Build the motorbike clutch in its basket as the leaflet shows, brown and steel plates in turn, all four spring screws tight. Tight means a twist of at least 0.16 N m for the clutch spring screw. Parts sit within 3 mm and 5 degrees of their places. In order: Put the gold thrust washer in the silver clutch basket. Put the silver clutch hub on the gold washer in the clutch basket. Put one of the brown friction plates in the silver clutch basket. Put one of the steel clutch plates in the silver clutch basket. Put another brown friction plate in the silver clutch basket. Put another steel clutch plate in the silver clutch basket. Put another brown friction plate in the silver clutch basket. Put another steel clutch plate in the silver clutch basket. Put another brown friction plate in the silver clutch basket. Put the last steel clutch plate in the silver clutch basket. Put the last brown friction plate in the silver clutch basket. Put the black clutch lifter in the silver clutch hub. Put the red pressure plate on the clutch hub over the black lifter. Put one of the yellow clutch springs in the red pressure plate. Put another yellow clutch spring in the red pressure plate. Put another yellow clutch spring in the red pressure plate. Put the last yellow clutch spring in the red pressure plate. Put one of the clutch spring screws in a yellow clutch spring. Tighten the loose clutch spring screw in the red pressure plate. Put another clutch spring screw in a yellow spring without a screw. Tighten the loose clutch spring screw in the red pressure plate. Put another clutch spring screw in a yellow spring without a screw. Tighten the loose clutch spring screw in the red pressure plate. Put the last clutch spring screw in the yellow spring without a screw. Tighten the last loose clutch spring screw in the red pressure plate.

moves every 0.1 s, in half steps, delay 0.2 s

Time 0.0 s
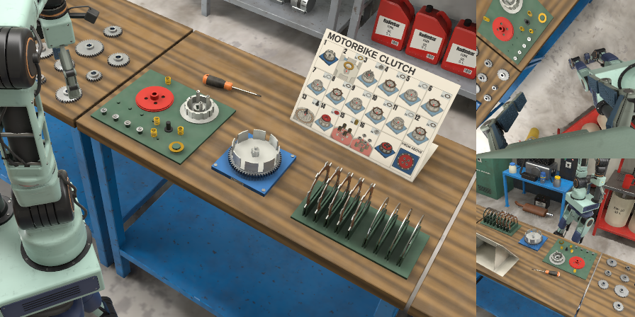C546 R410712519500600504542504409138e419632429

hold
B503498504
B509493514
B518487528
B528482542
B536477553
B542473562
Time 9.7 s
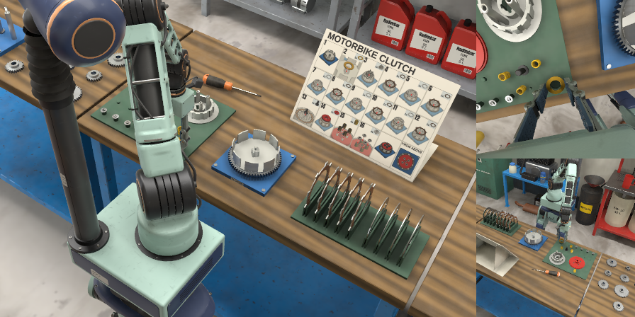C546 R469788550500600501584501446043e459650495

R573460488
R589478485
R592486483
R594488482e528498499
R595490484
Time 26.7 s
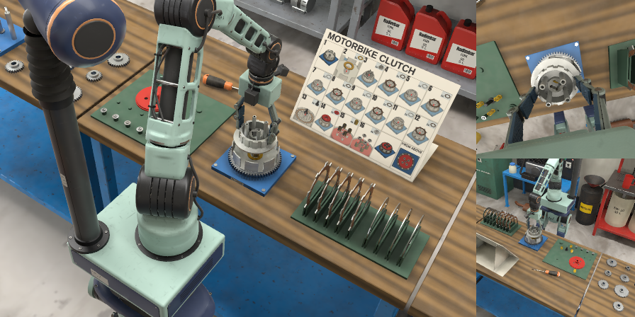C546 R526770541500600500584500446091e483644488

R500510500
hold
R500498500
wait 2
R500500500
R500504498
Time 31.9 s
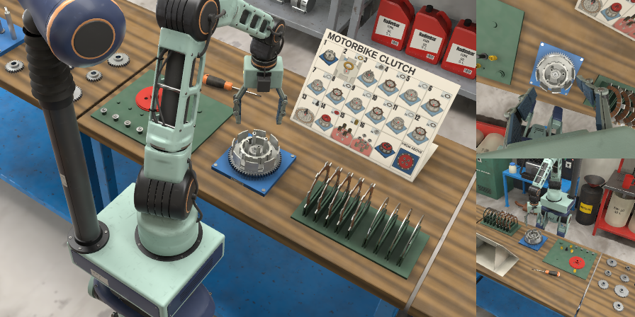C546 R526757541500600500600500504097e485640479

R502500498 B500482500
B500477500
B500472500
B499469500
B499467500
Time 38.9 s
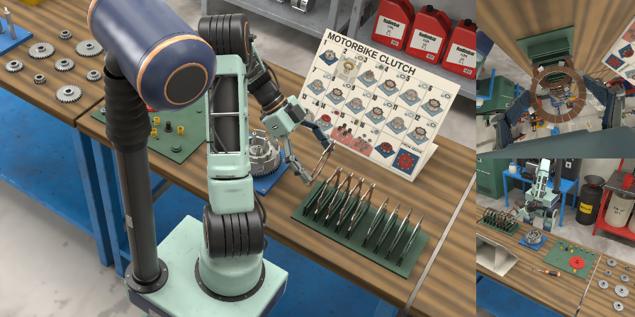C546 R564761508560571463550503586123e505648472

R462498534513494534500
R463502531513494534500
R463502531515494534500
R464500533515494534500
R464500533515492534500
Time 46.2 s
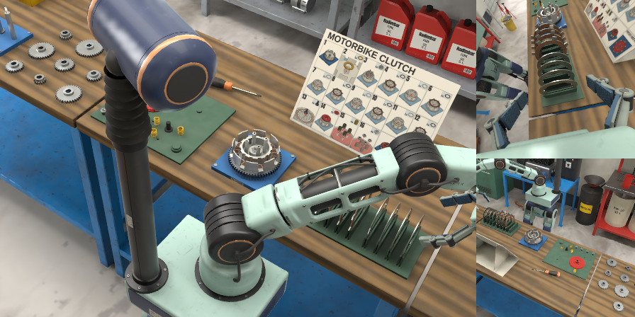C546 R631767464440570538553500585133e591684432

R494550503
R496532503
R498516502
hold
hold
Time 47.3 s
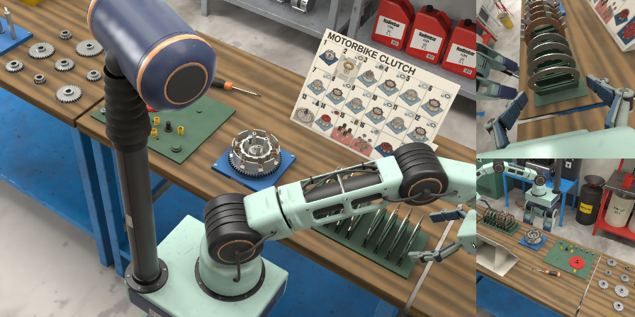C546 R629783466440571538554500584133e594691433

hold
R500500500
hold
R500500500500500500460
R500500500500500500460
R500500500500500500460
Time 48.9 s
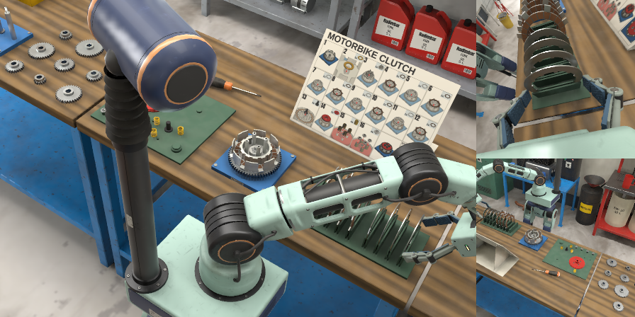C546 R627786467441571538554500584120e594691433

R500454500
R500454498
R502444500500500500500e485470505
R500434500498500498500
R500424502495500493500
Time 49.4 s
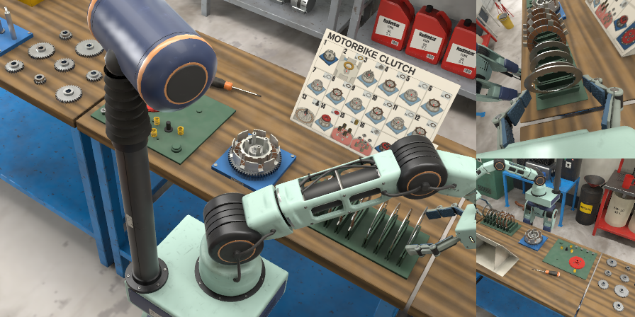C546 R627777467441571538554500584120e592686433

R498416502492500487500
R489414506488500482500
R475420517486500478500
R454440535483500477500
R436460549483498475500
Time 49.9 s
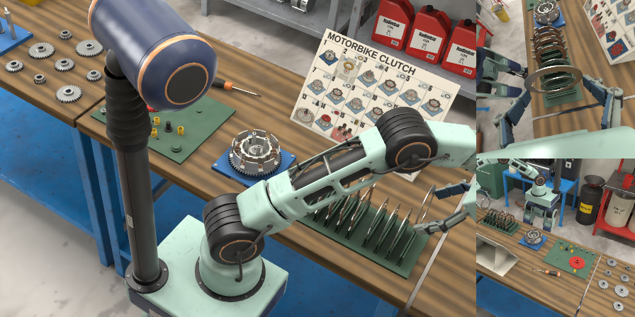C546 R626756467449579534555500584120e581668435

R427480556481498473500
R422492560481500473500
R420498560483500473500
R418500562483498473500
R420500560481498473500
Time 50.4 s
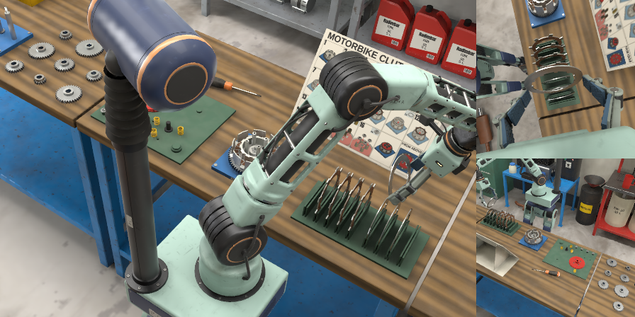C546 R607747482473595518555500584120e548643442

R420500562481500473500
R420498562483500473500
R418498562483500473500
R420500562483500473500
R420502562483500473500
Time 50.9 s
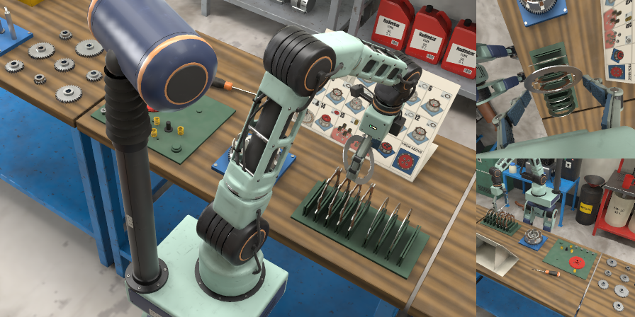C546 R587747497496600502555500584120e531637443

R418500562483500475500
R420500560483500475500
R420504562483500473500e462522566
R420508562483500473500
R420514560483500473500
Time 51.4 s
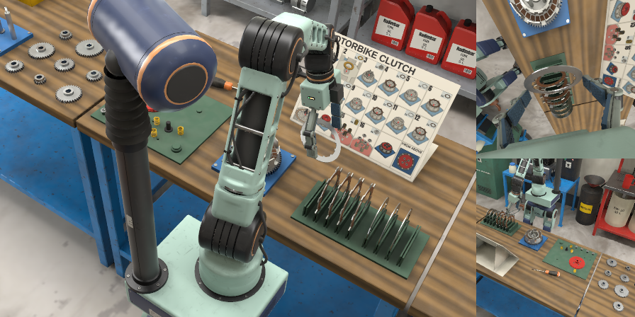C546 R564747514522596485555500584120e521638452

R423524555483500473500
R423534553483498475500
R424542551483498475500
R427548546485500476500
R436552540488500480500
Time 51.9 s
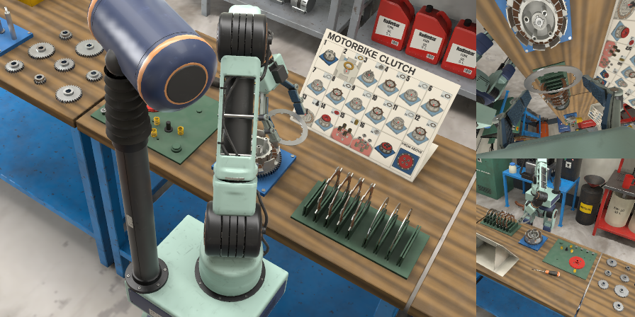C546 R540754532548582468555501584120e505655480

R455556529491498485500
R475556517497498493500
R491552508500500498500
R498546502
R500540500
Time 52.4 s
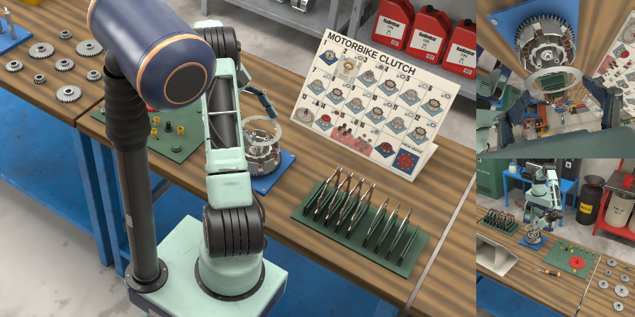C546 R528767540559571461555500584120e496671493

R500534498
R500522498
R500510500
R500502500
hold
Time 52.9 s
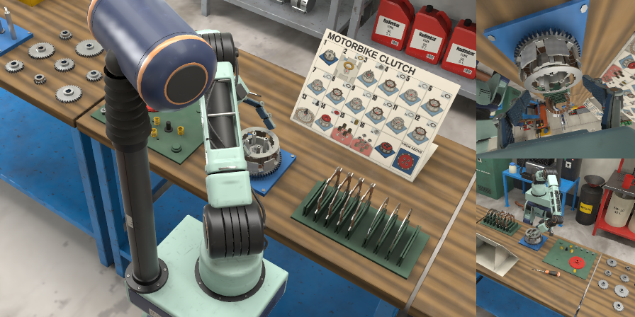C546 R527777540559571461555500584120e496676497

hold
R500500500
R498504500
R496506501
R496508499
R498508498
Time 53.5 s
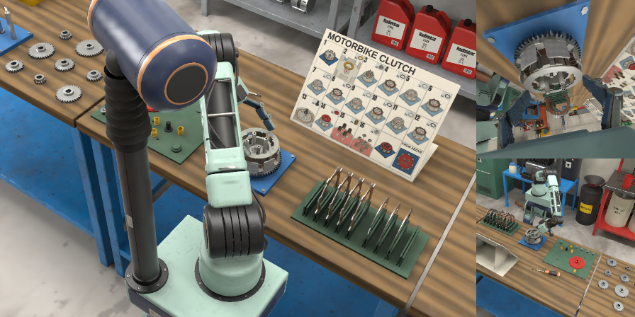C546 R527778540559571461555500584120e496676497

R500510500
R500510500
R500510500
R500508500
hold
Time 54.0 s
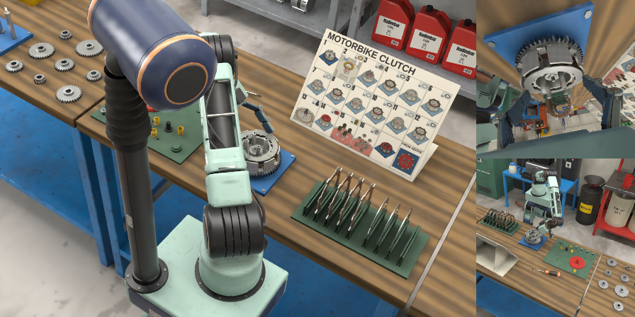C546 R527781540559571461555500584120e495678498

hold
hold
R500500500498500500514
R500500500498500500513
R500500500500500500500
hold
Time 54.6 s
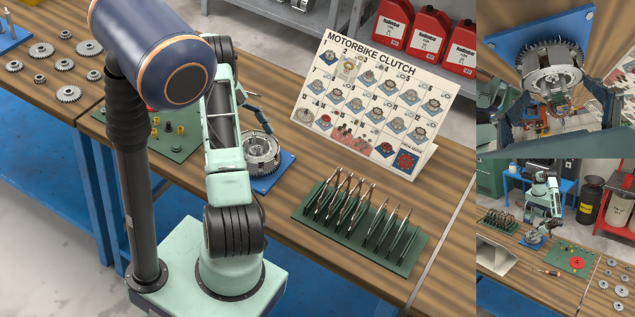C546 R527782540559571461555501584125e495679498

hold
hold
R500466500
R502432500
R512416490500500498500
R528420476497500494500
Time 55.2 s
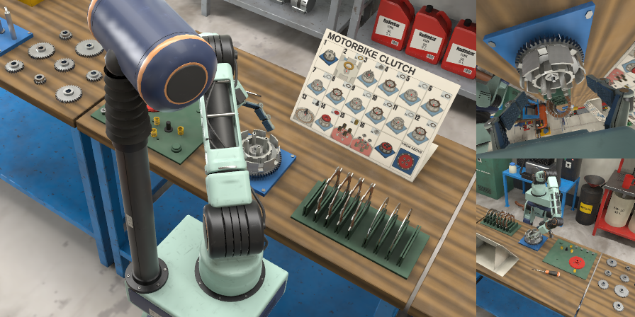C546 R527776540559571461554500584133e496674496

R551442456495500493500
R570474438492500491500
R581494432492500489500
R583502432494502489500
R582504430494502491500
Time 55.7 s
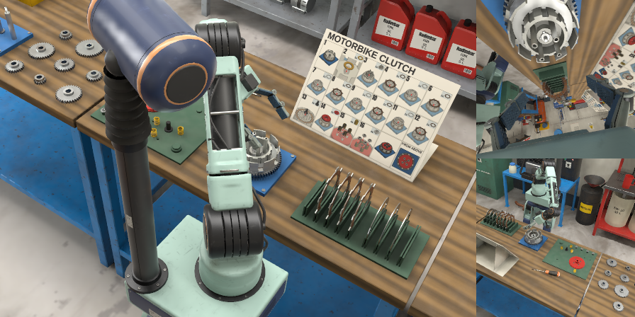C546 R537762531562567460554500584133e499664488

R580506430494500491500
R577512433494500491500
R572522440494500491500e508500500
R556540453
R537556469497500496500
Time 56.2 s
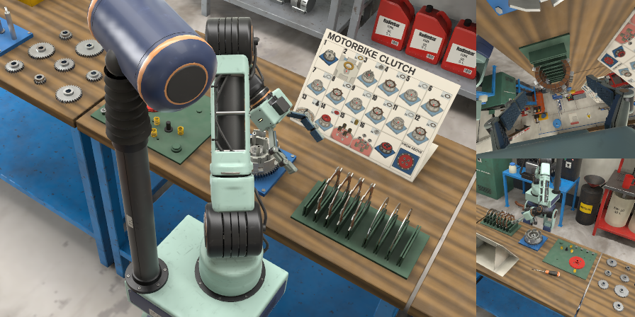C546 R560764512568559456554500584133e505658484

R523558481
R511548494
R504530499
R500516500
hold
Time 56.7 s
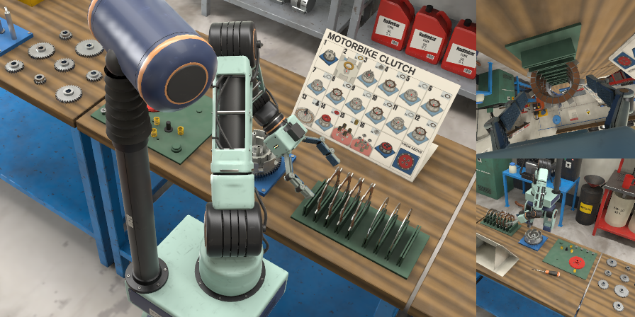C546 R570777504570555454555500584133e506665490

R500502500
R500500500
hold
R500502500
R504512497
R507524495
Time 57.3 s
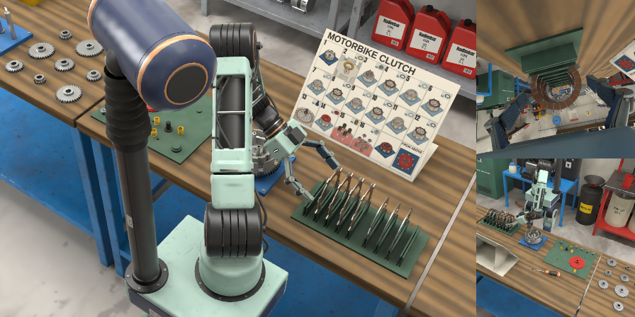C546 R570779504570556455554500584133e506666491

R513526492
R515522491
R509512494
R504504497
hold
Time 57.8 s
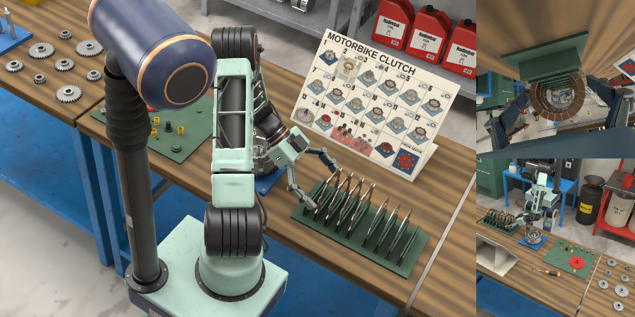C546 R573784502570555454555500584133e507669493

hold
R500500500500500502460
R500500500500500502460
R500500500500500500460
R498500502500500500460
R500500502500500500490
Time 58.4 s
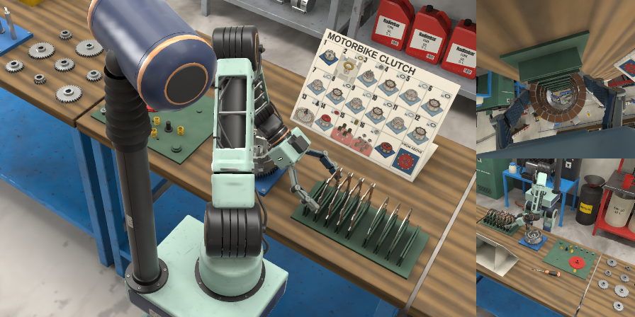C546 R573785502569556455555500584124e508669493

R500500500502500500490
R500500500502500500490
hold
hold
hold
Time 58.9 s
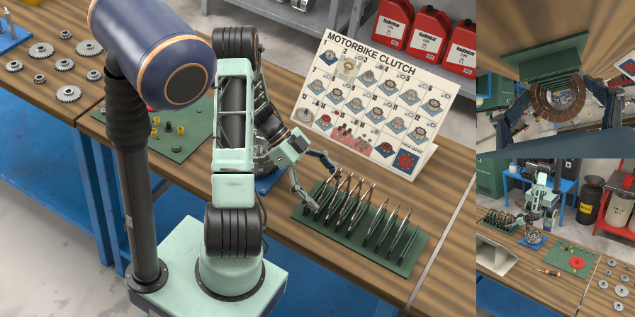C546 R573785502569556455555500584123e508669493

hold
R500482500
R500464500
R500456500
R500452500
R500442500500498502500
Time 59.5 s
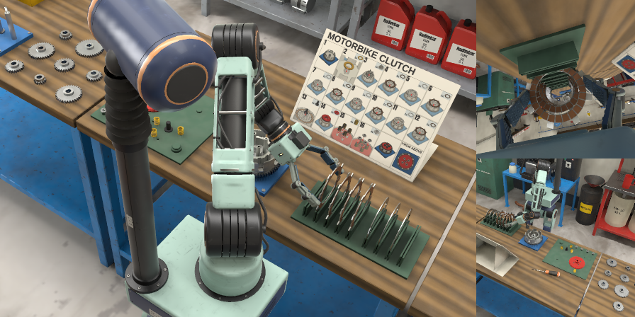C546 R573780502569557455555500584123e508666491

R498432500502498510500
R493432503506496519500
R486442511511494528500
R473460521512494532500
R463478529513494534500
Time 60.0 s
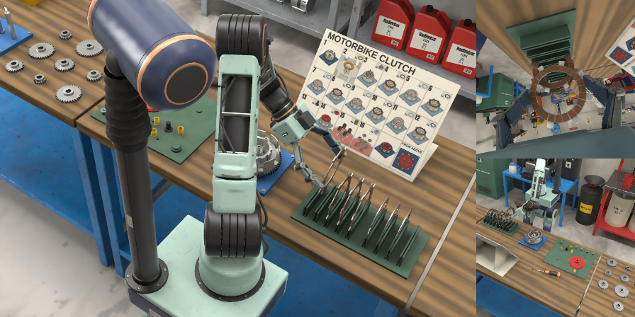C546 R571763503564565460552502586123e510653478

R458492536513494534500
R458498536513494534500
R458502536515494534500
R456502537515494536500
R456502535515494536500
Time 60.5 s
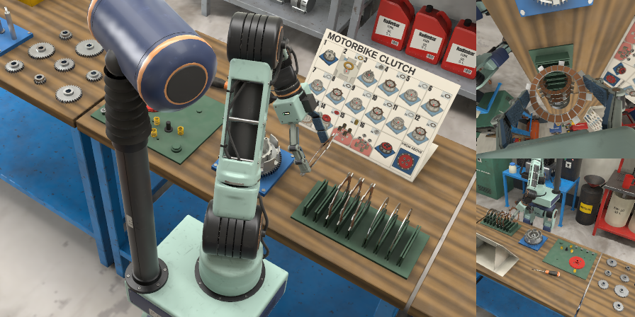C546 R560759512539588474544507590123e517643463

R458502534515494534500
R460500536513492534500
R458500536513492536500
R458502534515494536500
R458502534515494536500
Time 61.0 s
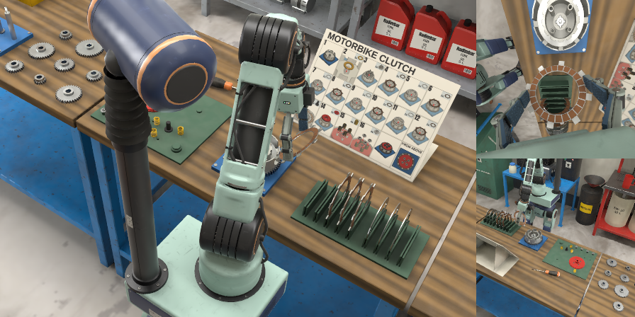C546 R549759521513598486535508593123e521642460

R460502534513494534500
R460502534513494534500
R458502534515494536500
R459504532515494536500
R460506534515492536500
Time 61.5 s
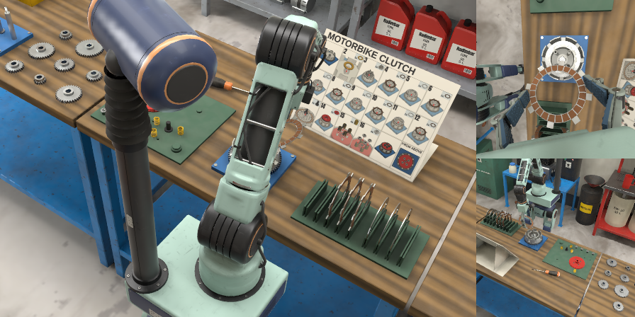C546 R537759532477597500526506596123e531644461

R461514532513492534500
R462532527512494532500e546534528
R468548522512496530500e549542532
R476558515508498519500
R487558507503500507500
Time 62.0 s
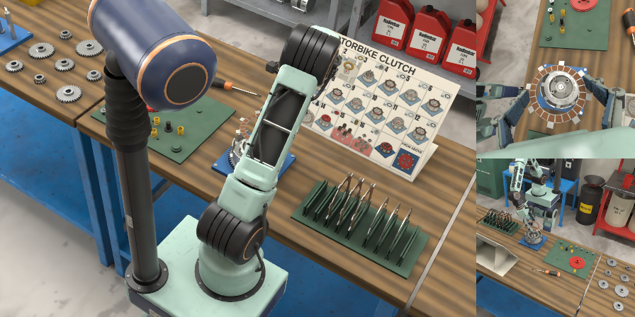C546 R526765540448585509518501598123e543652467

R492550501
R498538500500500500500
R500524500
R500510498
R500504498
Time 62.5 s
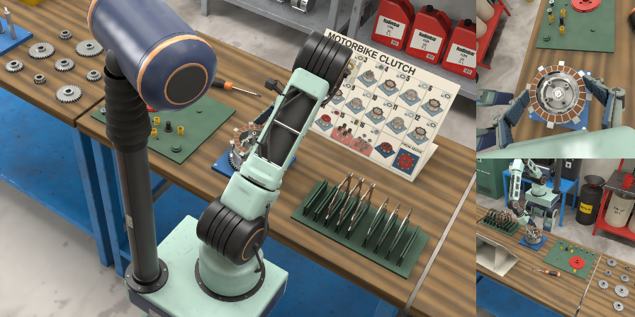C546 R525777541445583510518500598123e548658472

R500500500
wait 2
R500500500
R502504500
R502508500500498502500
R502508500
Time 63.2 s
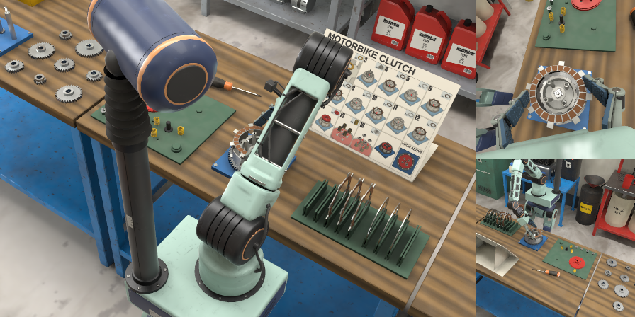C546 R525778541445583510518500598123e548659472

R500508500
R500508500
R500508500
hold
hold
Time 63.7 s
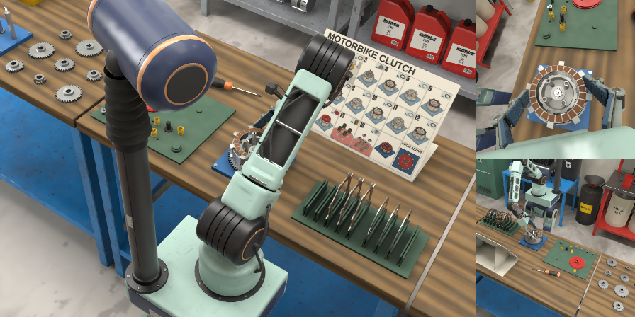C546 R525780541444583510517500599123e550661473

R500502500498500500515
R500502500498500502510
hold
R500500500500500500500
hold
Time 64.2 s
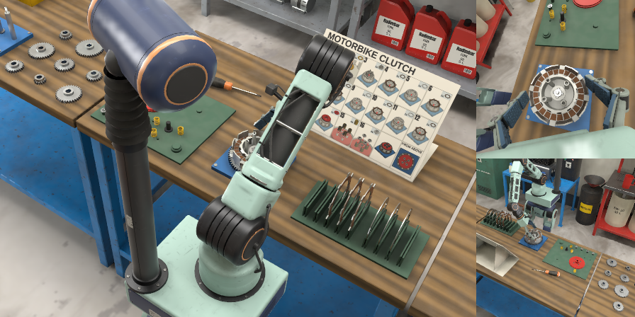C546 R525781541444582509517501599133e550662474

hold
hold
R500468500
R500436500
R504414497
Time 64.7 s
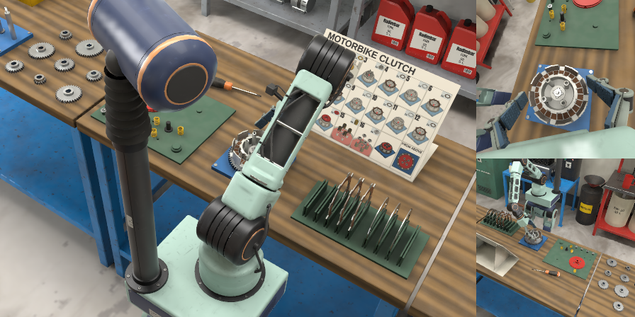C546 R525780541444582509517501599133e550662474

R509414494500502502500
R531424480501506504500
R553444459501506504500
R572470448501508504500
R579490442501508506500e518490466
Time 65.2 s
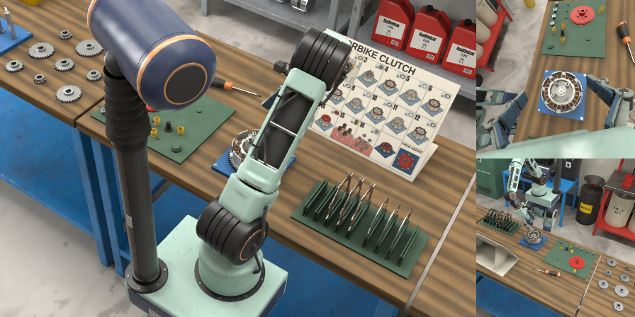C546 R531758536444582512521500598133e546650461

R581500442501508506500
R582502440501508504500
R582502440501508504500
R585502441501510504500
R581500442501508504500
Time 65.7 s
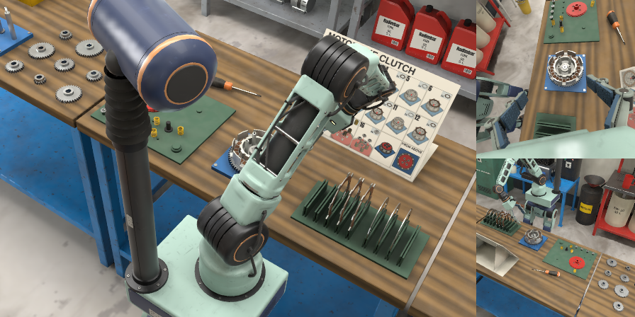C546 R551756521442579518528499596133e550648453

R582500440501508504500
R581502442501508504500
R585502441501510504500
R582500440501510504500
R580500440501508504500
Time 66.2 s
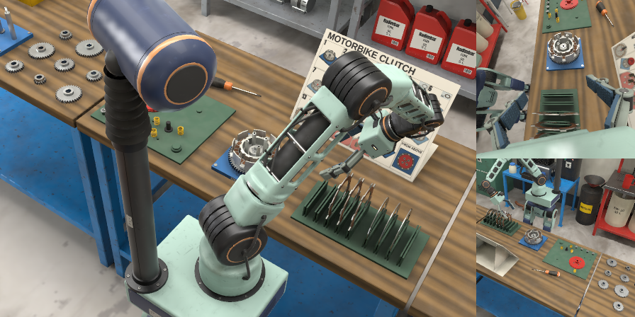C546 R577756504440576525537499593133e561651444

R582502440501508504500
R581502442501508504500
R583502442501510504500e537530483
R581502442503510504500
R581502442500508502500
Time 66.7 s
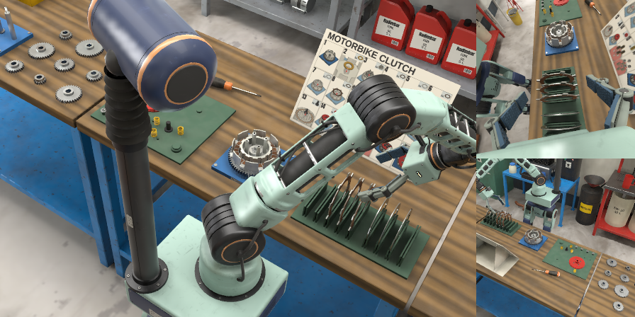C546 R597756488440574530544500590133e570657438

R581502442500508502500
R577510445501510504500
R568524451503508504500
R547546467502506502500
R523562483500504502500
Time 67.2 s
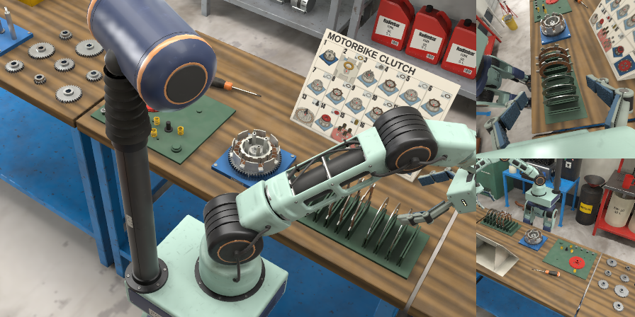C546 R619758472440572536552500586133e582669432

R507568495
R498564502500502498500
R493556505
R495546505
R496530503500500500500
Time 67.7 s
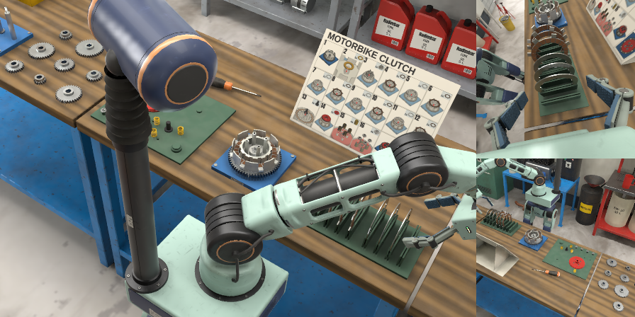C546 R623774469440571538554500584133e590681429

R498516500
hold
hold
hold
R496512503
R493526505
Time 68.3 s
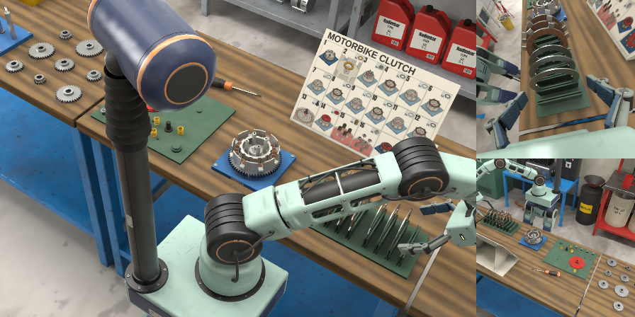C546 R623780469440571538554500584133e591684430

R487530507
R487526507
R493514505
R498504502
hold
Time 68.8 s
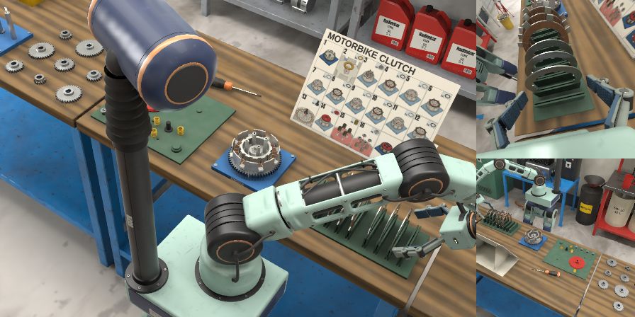C546 R620786471440570538554500584133e592686430

hold
R500500500500500500460
R500500500500500500460
R500500500500500500460
R500500500500500500460
R500500500500500500490
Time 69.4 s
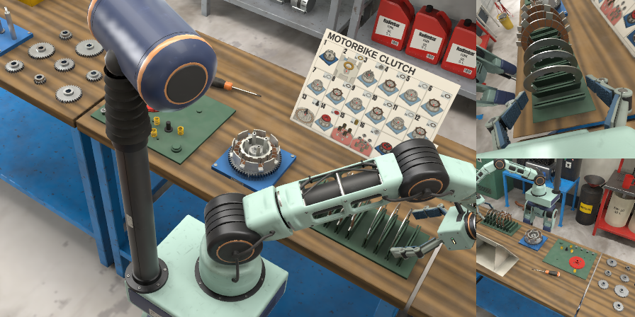C546 R620786471440571538554500584123e592686430

R500500500500500500490
R500500500500500500490
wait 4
R500480500e491486508
R500462500
R500454500
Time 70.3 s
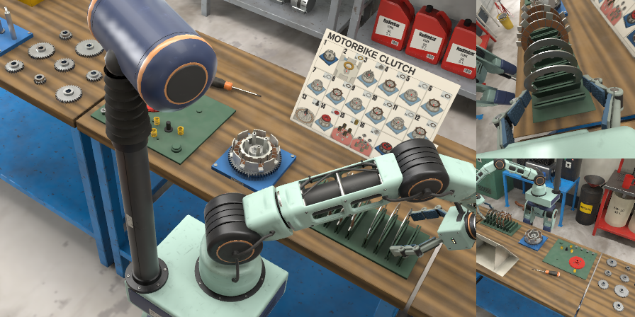C546 R620786471440571538554500584120e592686430

R500452500
R502444500500500500500
R502432500497500496500
R500420498494500491500
R496416501489500486500
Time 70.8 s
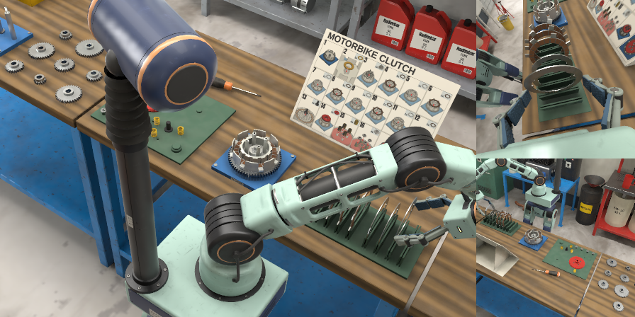C546 R621774471441571538554500584120e588678431

R488414510486500480500
R473420521483498477500
R452440538483498473500
R432464551483500473500
R422484560480500471500
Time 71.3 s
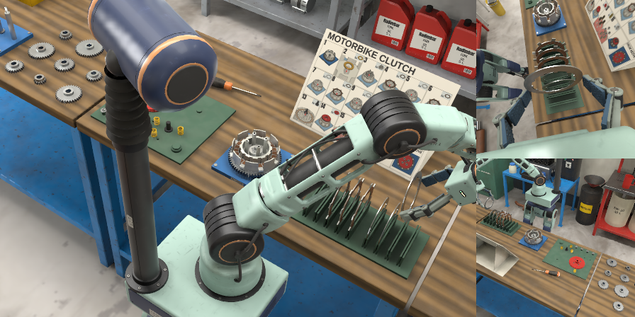C546 R616750474456585529554500584120e567653434

R420494562480498471500
R420498562480498471500
R420500562480500471500
R418500562480500471500
R418500562482500471500
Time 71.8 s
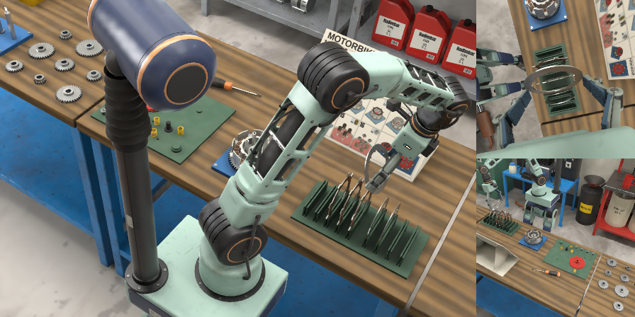C546 R597747489478597514554500584120e545641439

R418500564482500471500
R418500562480500471500
R418500564480500471500
R418500564482500471500
R420502562482500471500
